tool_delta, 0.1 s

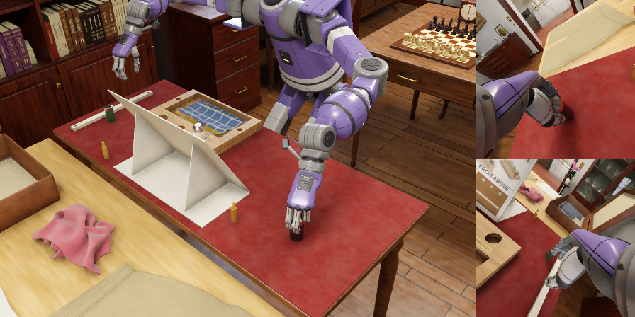R -432 782 1627, 0 100 0, -59 0 -81, 50, tips 15 14 124, 24 80 126, 6 79 125, -10 41 65. L 109 873 915, 0 100 0, 38 0 93, 31, tips 15 -23 124, 24 -69 125, 6 -69 126, -10 -41 58. Base. Camera 935, -3 59 81, 100 5 0

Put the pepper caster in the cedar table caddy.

R500500500t500499500m500500500r500500500 L504504467500500500485t501482496i499508498m500508498r500499498
